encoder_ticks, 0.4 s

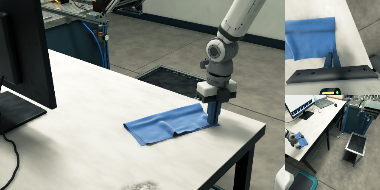R joints -3 19 136 9 23 21, 426 36 17, 3 6 -100, -43 -90 -7, 5. Torso joints 503. Camera -68 900 616, 59 -66 -46, -76 -65 -3
2010,2267,3590,2151,2314,2282,5,503

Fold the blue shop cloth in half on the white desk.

2000,2265,3586,2150,2320,2294,0,503
